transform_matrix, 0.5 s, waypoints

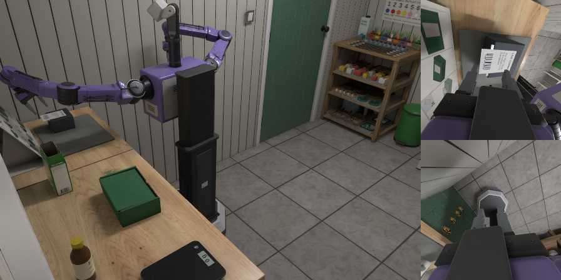R 383 -232 221, 0 -1 -100, -42 -91 1, 28. L 435 577 143, -6 -40 -91, -12 -91 41, 55. Base. Camera -1283 1025 904, 62 -59 -52, -69 -72 1
right matrix: 0.905 -0.424 -0.002 0.383 -0.424 -0.905 -0.008 -0.232 0.002 0.008 -1.000 0.221; gripper: 0.028
left matrix: 0.991 -0.120 -0.057 0.435 -0.133 -0.905 -0.403 0.577 -0.004 0.407 -0.913 0.143; gripper: 0.055
base: 0.000 0.000 0.000

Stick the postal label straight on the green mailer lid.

right matrix: 0.905 -0.424 -0.002 0.384 -0.424 -0.905 -0.007 -0.231 0.001 0.008 -1.000 0.221
left matrix: 0.991 -0.119 -0.058 0.434 -0.133 -0.905 -0.404 0.565 -0.005 0.408 -0.913 0.093
